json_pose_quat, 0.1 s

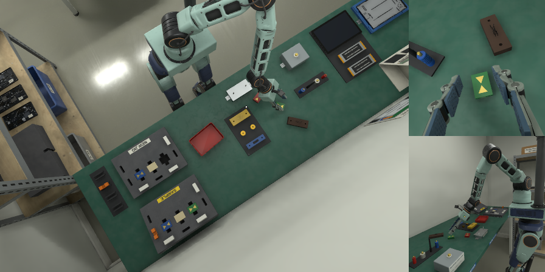R 495 322 886, 52 43 -74, 63 -78 -1, 56. Base. Camera 544 -196 2123, -10 6 -99, 54 84 0
{"arm": {"position": [0.495, 0.322, 0.886], "rotation": [0.123, -0.880, -0.312, -0.338], "gripper": 0.056}, "base": [0.000, 0.000, 0.000]}

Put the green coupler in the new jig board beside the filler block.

{"arm": {"position": [0.494, 0.321, 0.880]}}
